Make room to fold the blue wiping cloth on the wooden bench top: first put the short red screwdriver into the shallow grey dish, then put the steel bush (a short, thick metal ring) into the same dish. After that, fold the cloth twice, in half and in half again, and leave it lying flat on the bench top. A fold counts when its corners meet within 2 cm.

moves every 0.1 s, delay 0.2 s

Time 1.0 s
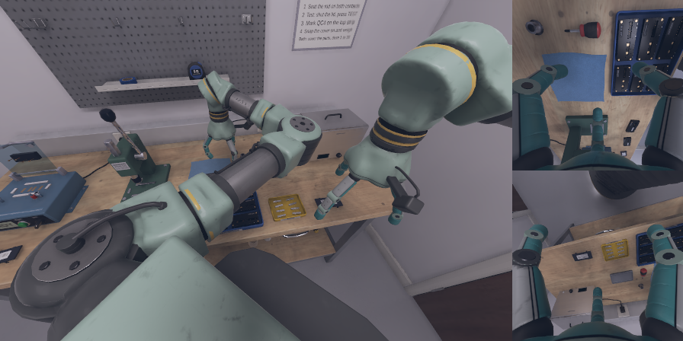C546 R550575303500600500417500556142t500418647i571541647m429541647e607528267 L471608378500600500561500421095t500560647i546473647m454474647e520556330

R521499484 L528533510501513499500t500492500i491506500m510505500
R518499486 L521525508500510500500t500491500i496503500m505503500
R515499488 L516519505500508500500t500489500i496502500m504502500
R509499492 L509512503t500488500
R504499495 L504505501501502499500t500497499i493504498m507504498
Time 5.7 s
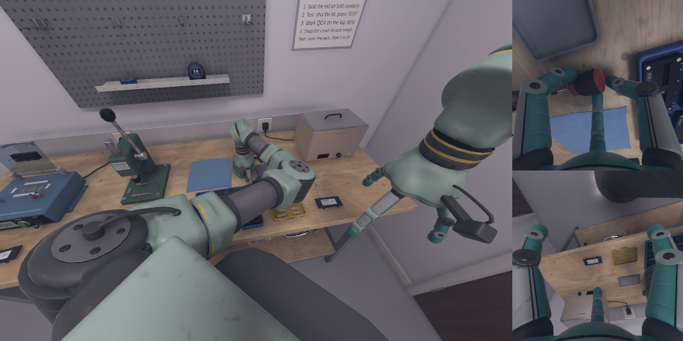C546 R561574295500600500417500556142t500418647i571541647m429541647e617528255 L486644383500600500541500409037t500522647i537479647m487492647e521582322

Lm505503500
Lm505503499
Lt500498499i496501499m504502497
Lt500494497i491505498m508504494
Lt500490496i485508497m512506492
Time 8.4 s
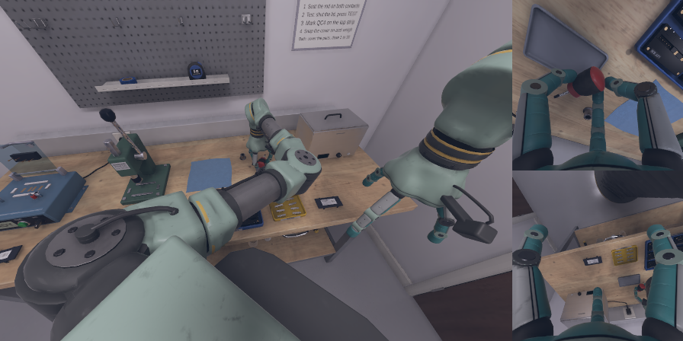C546 R561574295500600500417500556142t500418647i571541647m429541647e617528255 L501629391500600500471500404028t500519645i536479646m494497645e523574324

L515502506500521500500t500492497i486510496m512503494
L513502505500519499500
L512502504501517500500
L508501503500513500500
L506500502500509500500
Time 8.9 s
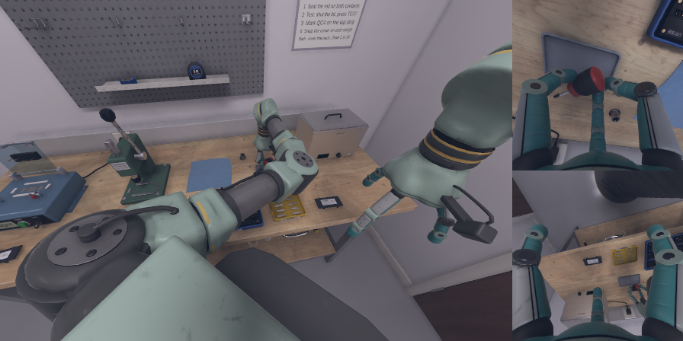C546 R561574295500600500417500556142t500418647i571541647m429541647e617528255 L508631394500600500441500419029t500519646i536479646m494497646e521576324

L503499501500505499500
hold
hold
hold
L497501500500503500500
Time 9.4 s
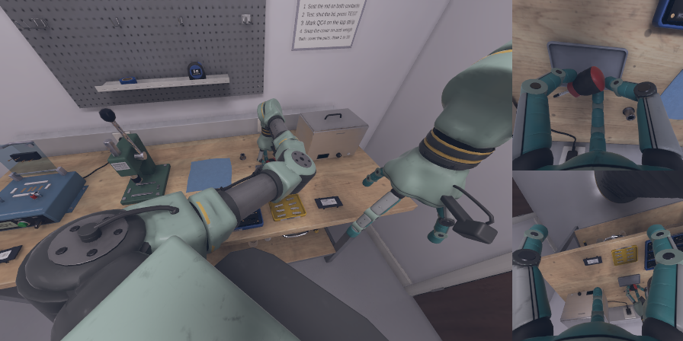C546 R561574295500600500417500556142t500418647i571541647m429541647e617528255 L511632395501600500430500428029t500519646i536479646m494497646e520576325

L496504502500508500500
L495508504500513500500
L495510505500517500500
L494511505500518500500
L494510505500518500500
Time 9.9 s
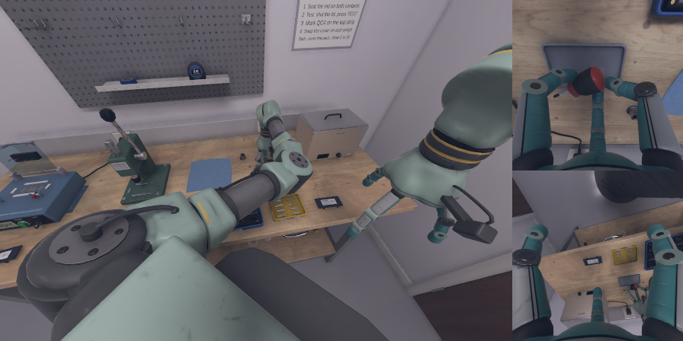C546 R561574295500600500417500556142t500418647i571541647m429541647e617528255 L510634396501600499423500436029t500519646i536479646m494497646e519578326

L495512504500514500500
L496514503501510500500
L497516502501505500500i484509496m511502494
L498515501
L498510500
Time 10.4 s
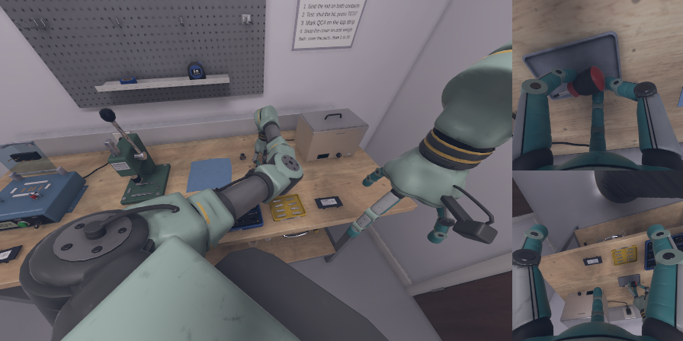C546 R561574295500600500417500556142t500418647i571541647m429541647e617528255 L508641399500600500410500455029t500519646i536479646m494497646e514583328

L499503499
hold
hold
hold
L499499499
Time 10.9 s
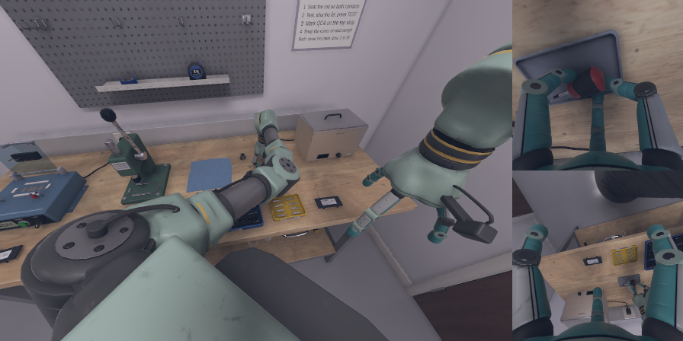C546 R561574295500600500417500556142t500418647i571541647m429541647e617528256 L508643400500600500410500456028t500519646i536479646m494497645e513585329

hold
L499499499
hold
L499498499
hold
hold
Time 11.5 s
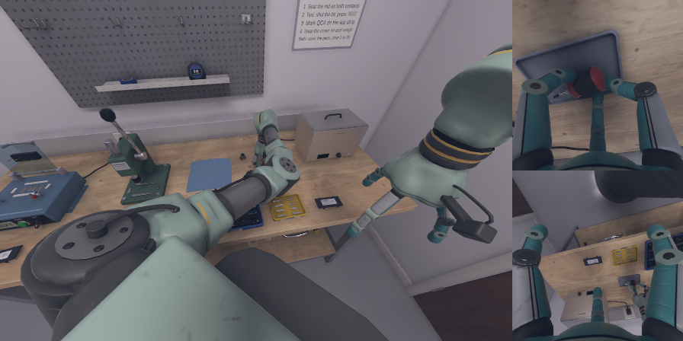C546 R561574295500600500417500556142t500418647i571541647m429541647e617528256 L508643400500600500410500456029t500519646i536479646m494497645e513584329

hold
Lt500495497i489507497m508501496
Lt500498499i497502499m502500499
Lt500501500i501500500m499500500
Lt500502500i502499500m498499500
Lt500504500i502499500m497498500
L500499498t500506500i503498500m495497500
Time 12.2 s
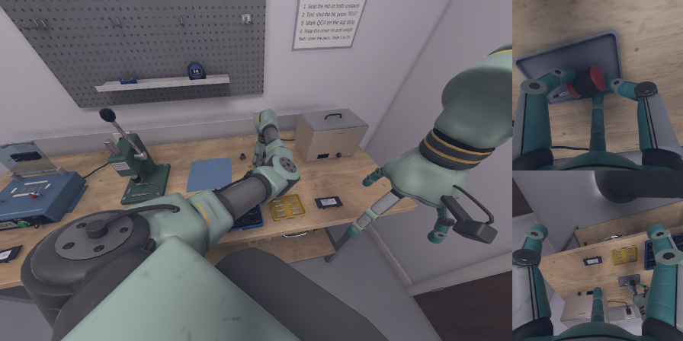C546 R561574295500600500417500556142t500418647i571541647m429541647e617528255 L508643400500600500410500456031t500520646i537478646m493497646e513584329

Lt500509500i505497500m486491500
Lt500508501i503499500m483490501
Li500501500m482489501
Li496502500m485491501
L499499499i494503500m489493500
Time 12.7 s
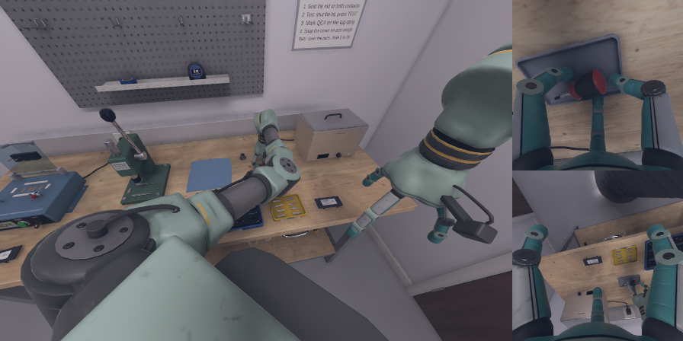C546 R561574295500600500417500556142t500418647i571541647m429541647e617528255 L508643399500600500410500456048t500529646i541476646m483490645e513584329

Li494504500m492495500
Li494504500
Li494504500m498499501
Li493504500m500500501
Li494504500m502501501
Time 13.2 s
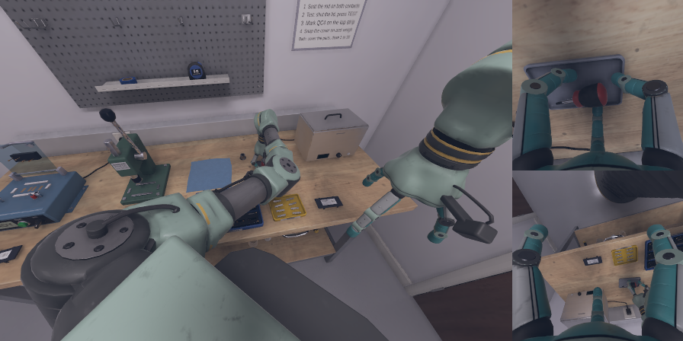C546 R561574295500600500417500556142t500418647i571541647m429541647e617528255 L508643400500600500410500456056t500531647i534480646m468481646e513584329

Lm502502501
Lm503502501
Li499500500m504502500
Li499500500m504502500
Lm504502499
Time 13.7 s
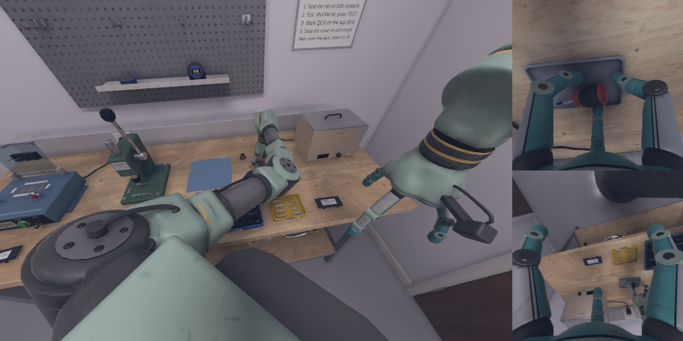C546 R561574295500600500417500556142t500418647i571541647m429541647e617528255 L508643400500600500410500456050t500531647i528484646m469482647e513584329

hold
hold
hold
hold
L499496499
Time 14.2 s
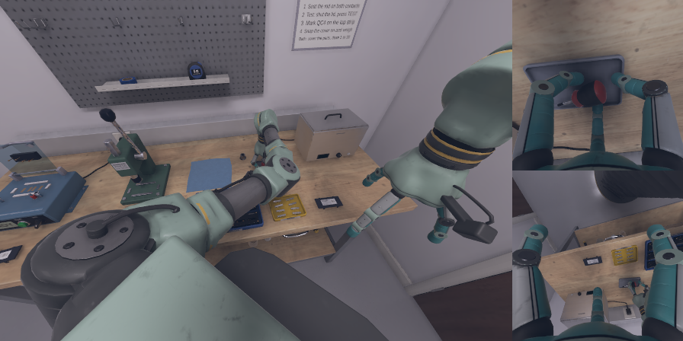C546 R561574295500600500417500556142t500418647i571541647m429541647e617528255 L508643400500600500410500456046t500531647i527484646m473484647e513584329

L498486499
L496474501500501500500
L486462508500504500500
L474458517501508500500m499500500
L460466527501511500500
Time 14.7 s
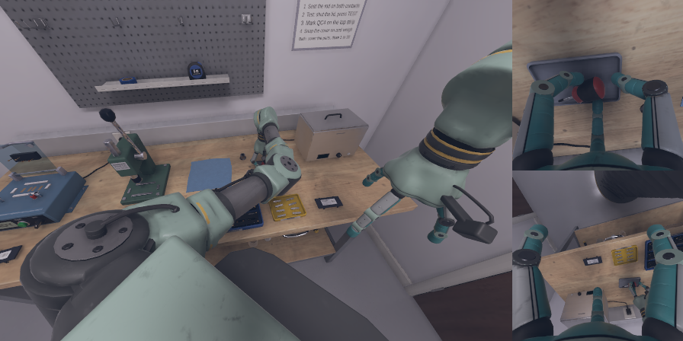C546 R561574295500600500417500556142t500418647i571541647m429541647e617528255 L507638400500600500410500456046t500531647i527484646m473485646e514580330

L453480532502513500500
L451492532502513500500
L457497528502512499500
L467499521501509499500
L476500514501507500500
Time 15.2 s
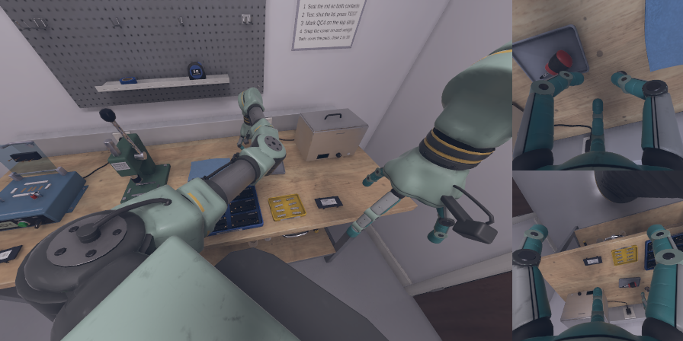C546 R561574295500600500417500556142t500418647i571541647m429541647e617528255 L491627412500600502404501471046t500531647i527484646m473485647e502575341

L487499507
hold
hold
hold
hold
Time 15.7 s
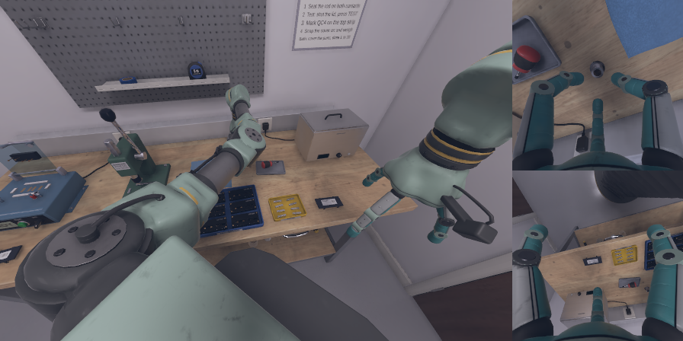C546 R561574295500600500417500556142t500418647i571541647m429541647e617528255 L481628419501600503402501481046t500531647i527484646m473485647e491573347

hold
hold
L500498497
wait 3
L501510498
L501522498
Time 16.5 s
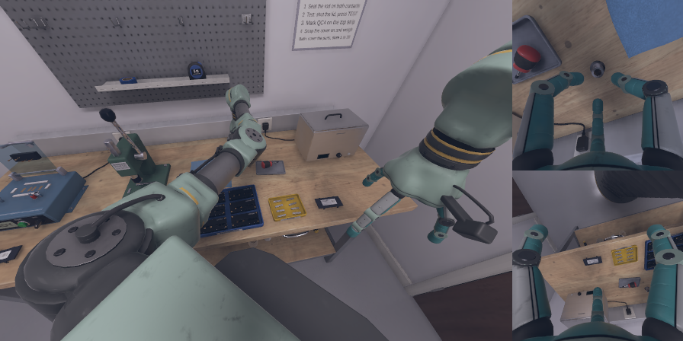C546 R561574295500600500417500556142t500418647i571541647m429541647e617528255 L481628419501600503402501481046t500531647i527484646m473485647e491573347

L501533498
L501534498
L501530498
L501522498
L500511498
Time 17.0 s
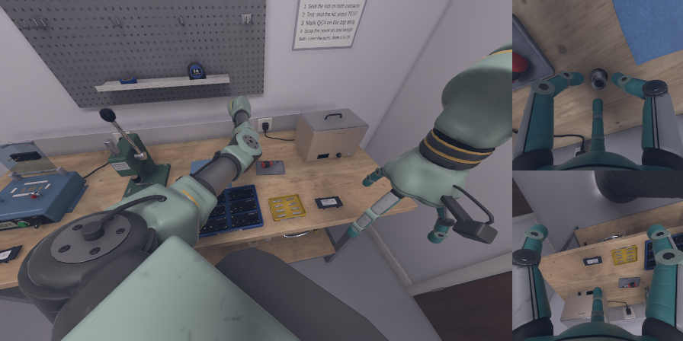C546 R561574295500600500417500556142t500418647i571541647m429541647e617528255 L482639419500600503402501481046t500531647i527484646m473485647e488579346

hold
hold
hold
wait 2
Lt500495500i496502500m504502500
hold
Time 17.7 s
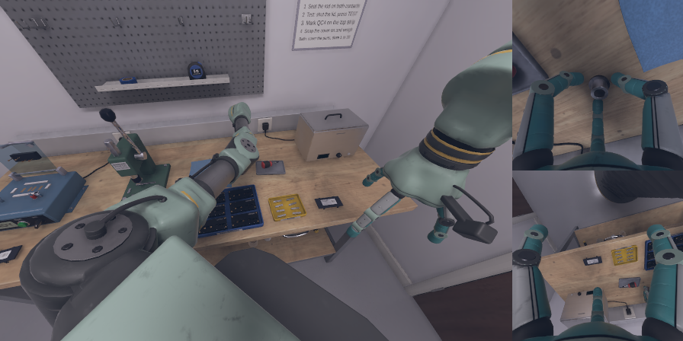C546 R561574295500600500417500556142t500418647i571541647m429541647e617528255 L482644419501600503402501481046t500531647i527484646m473485647e486582346

Lt500495500i496502500m504502500
Lt500495500i496502500m504502500
Lt500495500i496502500m504502500
Lt500495500i496502500m504502500
Lt500495500i496502500m504502500
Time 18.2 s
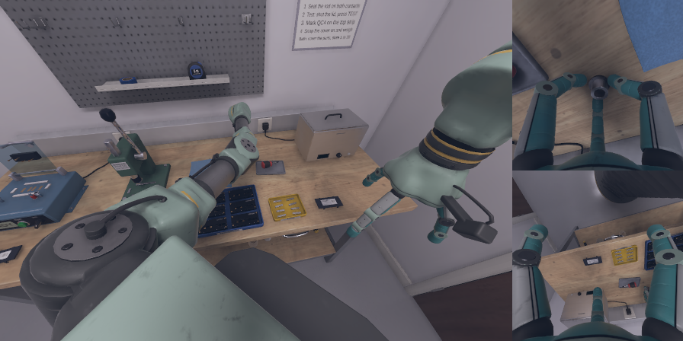C546 R561574295500600500417500556142t500418647i571541647m429541647e617528255 L482644419501600503402501481035t500524647i522487646m477487647e486582346

Lt500495500i496502500m504502500
Lt500495500i496503500m504502500
Lt500497500i496503500m504503500
Lt500501500i496503500m500501500
Li498501500m500500499
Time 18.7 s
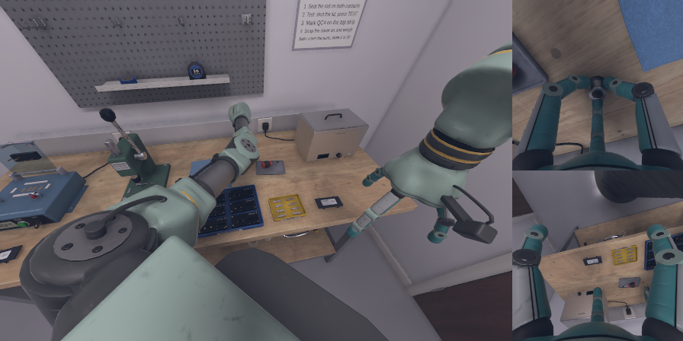C546 R561574295500600500417500556142t500418647i571541647m429541647e617528255 L482644419501600503402501481022t500518647i516491647m482489647e486582346

Lt500494498i495503498m506504497
Lt500490496i491505495m511506495
Lt500490496m512507495
Li491505495
hold
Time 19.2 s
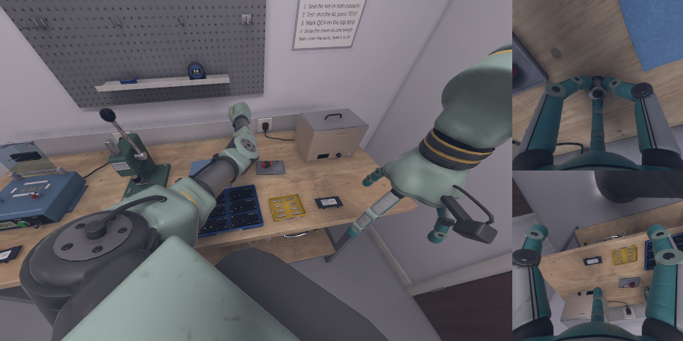C546 R561574295500600500417500556142t500418647i571541647m429541647e617528255 L482644419501600503402501481020t500517647i515491647m482490647e486582346

Li490505495
Lm511506495
hold
L501492497
L502481496
L509469493501499500500
L519461487501496500500
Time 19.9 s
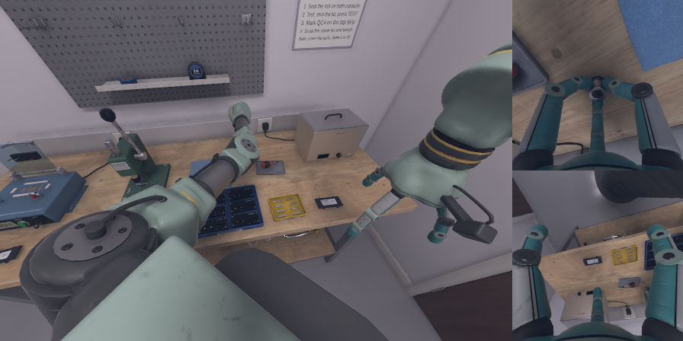C546 R561574295500600500417500556142t500418647i571541647m429541647e617528255 L482642418501600503402501481020t500517646i515491647m483490647e487581346

L532464480500493500500
L541473475500489500500t500491496i488507494m514507494
L547484472500487500500t500490496i487507493m515508493
L550492471500486500500t500489495i486508492m516508492
L550497471499487500500
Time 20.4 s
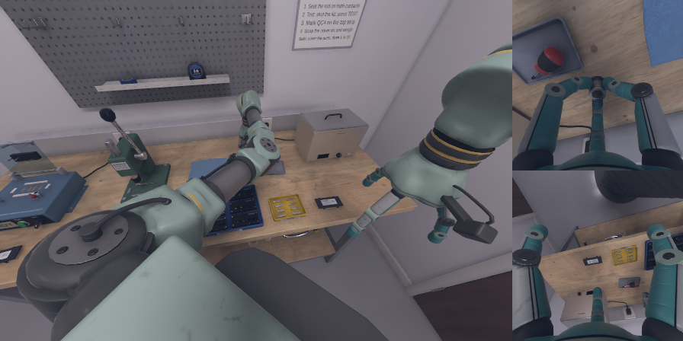C546 R561574295500600500417500556142t500418647i571541647m429541647e617528255 L494630412501600504404502471020t500517646i515491647m483490647e501577341

L549501472499488500500
L545503474500489500500
L540505477500490500500
L531504481500492500500
L523503486500494500500
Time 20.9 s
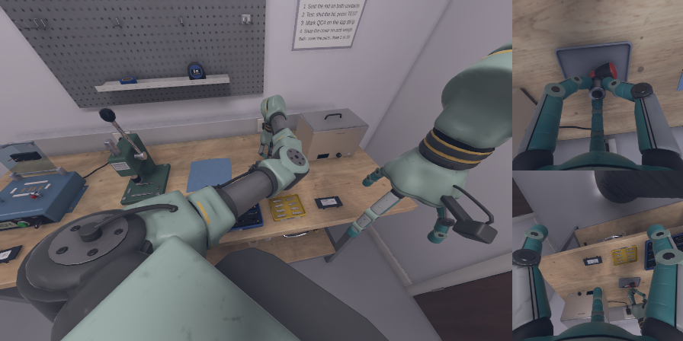C546 R561574295500600500417500556142t500418647i571541647m429541647e617528255 L516630400500600503412502453020t500516646i515491647m483489647e517577328

L515501491500496500500
L507500495
hold
hold
hold
